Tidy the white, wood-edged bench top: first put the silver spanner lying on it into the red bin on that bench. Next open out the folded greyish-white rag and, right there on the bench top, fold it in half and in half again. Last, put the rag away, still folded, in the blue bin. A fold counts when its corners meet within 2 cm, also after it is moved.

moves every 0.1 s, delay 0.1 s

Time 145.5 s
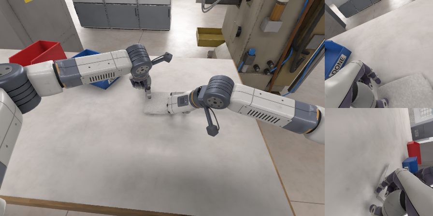C547 R517619350507585553400507501017t515524625i515569626m506544574r490540566l479539559e610577290 L486618377514598489531485406020t515478624i515429625m507457574r490460565l478461559e415561316

R500503500 L501500497499499500500t500499500i500501500
R500503500i500502500 L501500497498500500500t501494499i501506499m500499500r500500499l500500499
L501500498497500499500t500497500i500503500m500500501r499500500l500500501
L501500498497500499500m500500501l500500501
L501500498497500499500t499499501i499501501r500500501l500500501
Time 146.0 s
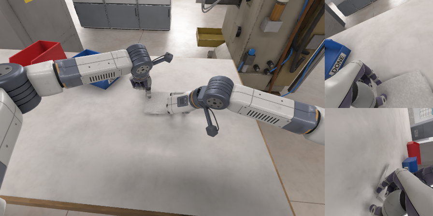C547 R517619350507585553400507502017t515524625i515568625m506544574r490540566l479539559e610577290 L486618375515598486532482407009t515470624i516436625m506457574r490460565l479461559e415561316

L501500498497501499500t500497501i500503501
L501501498497501499500i500504500e500496500
Ri500503501 L501501498497500499500t500495500i501506500
L501500498497500499500t500494500i501506500
L500500499i501505500
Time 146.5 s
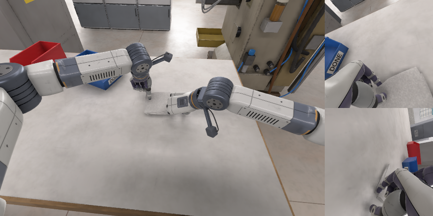C547 R517620350507585553400507502017t515524625i515568625m506544574r490540566l479539559e610578290 L487619374517597481531477408003t515466625i516440626m506457574r490460566l479461560e415561316

Lt500495500i500506500
Lt500495500i500506500
Lt500494499i501507499
Ri500504501 Lt500492499i501509498
Li501506499
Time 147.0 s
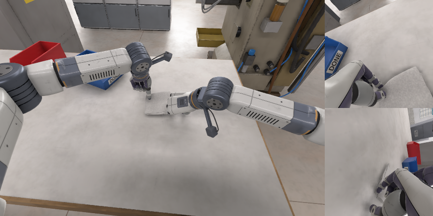C547 R517620350507585553400507501017t515524625i515569625m506544574r490540566l479539559e610578290 L487619374517597480530476408000t515463626i516445627m506457574r490460566l479461560e415561316

Ri500504500 Lt501486495i502514495m500500499r500500499l500500499
Lt502477491i504522491m500500497r500500497l501500497
Lt503474489i505527489
Lm500500497r500500497l501500497
Lm500500497r500500497l501500497
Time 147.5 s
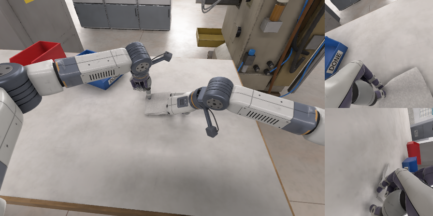C547 R517620350507585553400507502017t515524625i515570625m506544574r490540566l479539559e610578290 L487619374517597480530476408000t515462626i516447626m506457571r490460563l479461557e415561316

Ri501502501 L499498501499500499500m500500497r500500497
L499494501m500500497r500500497l500500498
L498489501499501500500m500500497r500500497l500500498
L497485500498502500500m500500497
L498483498498503500500m500500497r499499498l500499498
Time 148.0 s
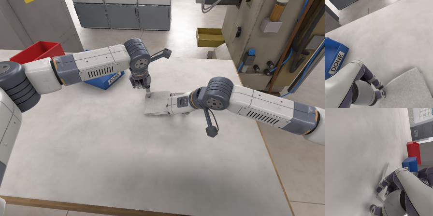C547 R517620350507585553400507502017t515524625i515570625m506544574r490540566l479539559e610578290 L486615374517596478529474408000t515462626i516447626m506457567r491460559l479461553e415560316

L499482495499504501500
Ri500501500 L500482492499504503500m500499498
L501483491499504503500r500499499l500499499
L503484490500505503500m500499499
L502485489501505504500r500498499l500499499
